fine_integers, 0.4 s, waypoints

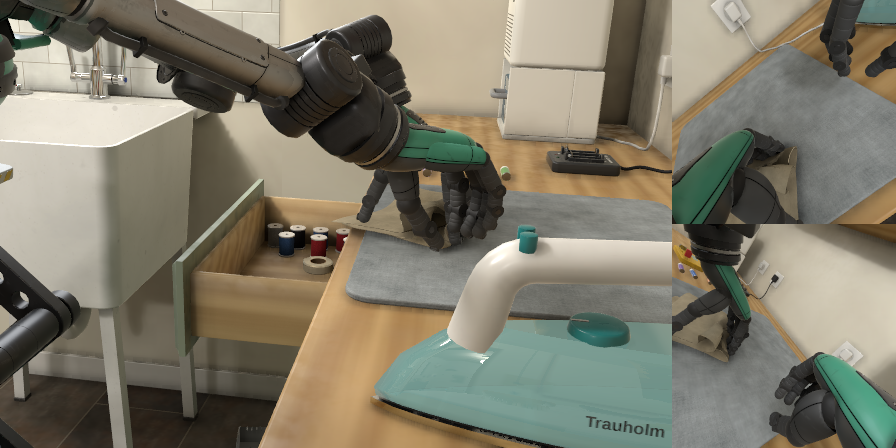R 620 -26 249, 27 24 -93, 69 62 36, 16, tips 15 31 125, 21 62 126, 4 63 125, -12 63 122, -27 65 109. L 580 134 202, -13 -6 -99, -99 7 13, 96, tips 15 10 124, 21 -103 125, 5 -104 125, -13 -105 122, -28 -102 104. Camera 607 -720 471, -13 94 -31, 99 15 3
61981,-2595,24944,11977,26902,5044,1599,1494,3141,12462,2094,6215,12560,398,6265,12546,-1249,6299,12184,-2735,6457,10927,57956,13358,20231,20454,-21930,-660,9600,1482,963,12354,2092,-10258,12527,469,-10443,12484,-1301,-10466,12213,-2805,-10161,10381

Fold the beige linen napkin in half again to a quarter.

61992,-2582,24944,11978,26898,5037,1618,1491,3132,12464,2095,6266,12559,382,6279,12533,-1247,6304,12181,-2708,6467,10922,56683,13339,20089,20407,-21865,-731,9600,1487,975,12351,2093,-10482,12479,369,-10241,12583,-1320,-10350,12252,-2839,-10316,10348
